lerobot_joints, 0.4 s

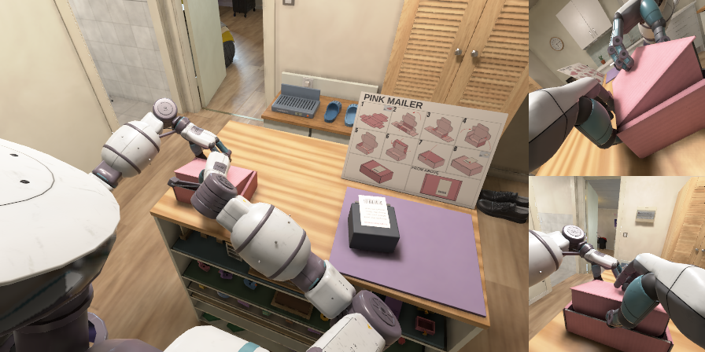R joints 71 21 -60 124 8 -76 79, 647 171 1003, 28 51 -82, 94 3 34, 57, tips 21 20 153, 30 96 154, 6 100 155. L joints 70 35 -25 76 99 -89 -68, 780 225 927, 2 -34 -94, -2 94 -34, 34, tips 21 -31 153, 30 -85 155, 6 -86 155. Torso joints 451. Base. Camera 78 -266 1649, 67 29 -68, 38 -93 -3
{"right_j1.pos": 70.7, "right_j2.pos": 20.8, "right_j3.pos": -60.1, "right_j4.pos": 124.1, "right_j5.pos": 8.2, "right_j6.pos": -76.4, "right_j7.pos": 79.4, "right_grip.pos": 48, "right_thumb_x.pos": 21.1, "right_thumb_y.pos": 20.2, "right_thumb_z.pos": 153.4, "right_index_x.pos": 29.6, "right_index_y.pos": 95.5, "right_index_z.pos": 154.2, "right_middle_x.pos": 5.6, "right_middle_y.pos": 99.9, "right_middle_z.pos": 154.9, "left_j1.pos": 70.0, "left_j2.pos": 34.9, "left_j3.pos": -24.6, "left_j4.pos": 76.2, "left_j5.pos": 98.5, "left_j6.pos": -88.6, "left_j7.pos": -68.2, "left_grip.pos": 28, "left_thumb_x.pos": 21.3, "left_thumb_y.pos": -31.3, "left_thumb_z.pos": 153.2, "left_index_x.pos": 29.8, "left_index_y.pos": -85.0, "left_index_z.pos": 154.6, "left_middle_x.pos": 6.0, "left_middle_y.pos": -85.5, "left_middle_z.pos": 154.8, "t1.pos": 450.8, "forward.pos": 0.0, "left.pos": 0.0, "turn_left.pos": 0.0}

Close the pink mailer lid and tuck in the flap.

{"right_j1.pos": 71.1, "right_j2.pos": 20.8, "right_j3.pos": -60.3, "right_j4.pos": 125.3, "right_j5.pos": 9.5, "right_j6.pos": -78.4, "right_j7.pos": 80.2, "right_grip.pos": 41, "right_thumb_x.pos": 20.6, "right_thumb_y.pos": 25.8, "right_thumb_z.pos": 152.9, "right_index_x.pos": 29.6, "right_index_y.pos": 95.6, "right_index_z.pos": 154.2, "right_middle_x.pos": 5.7, "right_middle_y.pos": 91.9, "right_middle_z.pos": 153.9, "left_j1.pos": 70.0, "left_j2.pos": 34.9, "left_j3.pos": -24.6, "left_j4.pos": 76.3, "left_j5.pos": 98.5, "left_j6.pos": -88.7, "left_j7.pos": -68.2, "left_grip.pos": 28, "left_thumb_x.pos": 21.4, "left_thumb_y.pos": -31.2, "left_thumb_z.pos": 153.2, "left_index_x.pos": 29.9, "left_index_y.pos": -85.3, "left_index_z.pos": 154.9, "left_middle_x.pos": 6.1, "left_middle_y.pos": -85.4, "left_middle_z.pos": 154.9, "t1.pos": 449.9, "forward.pos": 0.0, "left.pos": 0.0, "turn_left.pos": 0.0}
